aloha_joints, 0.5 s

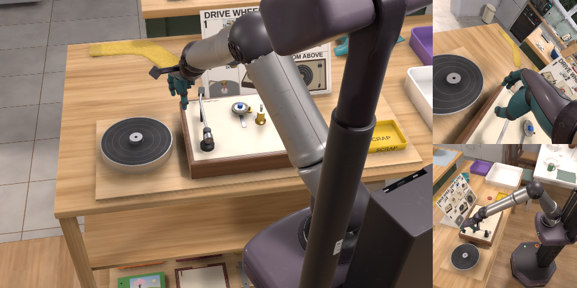R joints -16 41 -17 88 9 16 7, 675 42 173, 0 0 -100, 99 -13 0, 52, tips 15 13 124, 23 81 125, 6 81 125, -10 40 66, -21 39 59. Torso joints 712. Base. Camera -392 533 1112, 63 -36 -69, -50 -87 0
[-0.285, 0.714, -0.295, 1.536, 0.157, 0.282, 0.120, 0.55, 0.015, 0.013, 0.124, 0.023, 0.081, 0.125, 0.006, 0.081, 0.125, -0.010, 0.040, 0.066, -0.021, 0.039, 0.059, 0.712, 0.000, 0.000, 0.000]

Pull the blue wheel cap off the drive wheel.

[-0.264, 0.703, -0.517, 1.636, 0.191, 0.277, 0.301, 0.54, 0.015, 0.013, 0.124, 0.023, 0.080, 0.125, 0.006, 0.081, 0.125, -0.010, 0.040, 0.065, -0.021, 0.039, 0.059, 0.712, 0.000, 0.000, 0.000]
